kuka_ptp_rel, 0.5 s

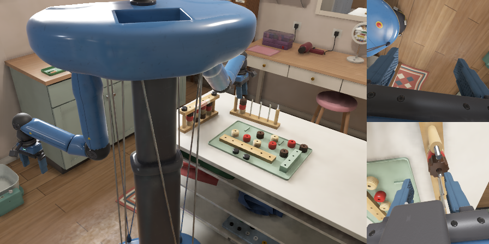R joints 38 42 60 -11 -103 -81, 510 -609 948, -14 -12 -98, 64 -77 0, 54. L joints 62 -9 118 0 -109 -102, 220 471 864, 0 0 -100, 64 77 0, 94. Torso joints 721. Base. Camera -1007 152 1768, 82 -23 -52, -26 -97 2

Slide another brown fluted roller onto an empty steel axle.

R: PTP_REL {A1 3.50, A2 -11.65, A3 17.83, A4 3.25, A5 -4.96, A6 -3.54}
L: PTP_REL {A1 -0.09, A2 -0.03, A3 0.05, A4 -0.03, A5 0.00, A6 0.08}
